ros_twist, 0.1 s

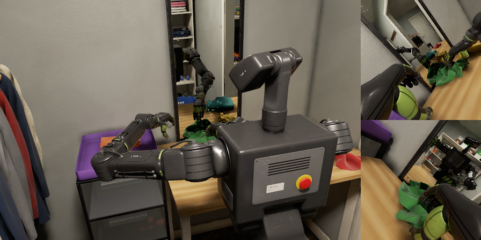R 718 -45 859, 37 17 -91, 83 39 41, 61, tips 15 9 124, 21 85 125, 4 85 125, -13 86 122, -27 88 109. L 605 209 1007, 38 -28 -88, -70 53 -48, 60, tips 15 -9 124, 21 -84 125, 4 -84 125, -12 -85 122, -27 -87 109. Base. Camera -603 381 1580, 90 -17 -40, -21 -98 -6

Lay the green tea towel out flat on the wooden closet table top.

right_twist: {linear: {x: 0.003, y: 0.005, z: -0.073}, angular: {x: 0.00, y: 0.00, z: 0.00}}
right_gripper: {position: 0.061}
right_thumb: {thumb_x: 0.000, thumb_y: 0.000, thumb_z: 0.000}
right_index: {index_x: 0.000, index_y: 0.000, index_z: 0.000}
right_middle: {middle_x: 0.000, middle_y: 0.000, middle_z: 0.000}
right_ring: {ring_x: 0.000, ring_y: 0.000, ring_z: 0.000}
right_little: {little_x: 0.000, little_y: 0.000, little_z: 0.000}
left_twist: {linear: {x: -0.089, y: 0.041, z: 0.013}, angular: {x: -0.02, y: -0.03, z: -0.15}}
left_gripper: {position: 0.060}
left_thumb: {thumb_x: 0.000, thumb_y: 0.000, thumb_z: 0.000}
left_index: {index_x: 0.000, index_y: 0.000, index_z: 0.000}
left_middle: {middle_x: 0.000, middle_y: 0.000, middle_z: 0.000}
left_ring: {ring_x: 0.000, ring_y: 0.000, ring_z: 0.000}
left_little: {little_x: 0.000, little_y: 0.000, little_z: 0.000}
cmd_vel: {linear: {x: 0.000, y: 0.000}, angular: {z: 0.00}}
